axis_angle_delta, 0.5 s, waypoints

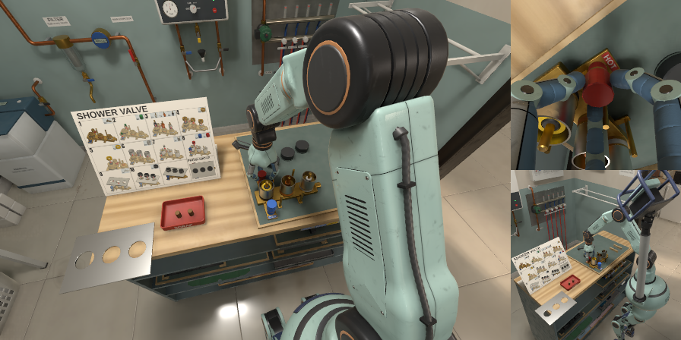R 470 33 71, -1 0 -100, 37 -93 0, 30, tips 0 -21 146, 22 12 147, -20 10 147. Base. Head -17 52. Camera 44 188 669, 59 -18 -78, -30 -96 0

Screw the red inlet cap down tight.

position: 0.0 0.1 0.1; rotation: 0.18 0.30 0.94 0.1; gripper: 0.9; thumb: 0.0 3.0 -1.8; index: -3.9 -2.0 -2.8; middle: 3.9 -2.0 -3.0
base: 0.0 0.0 0.0
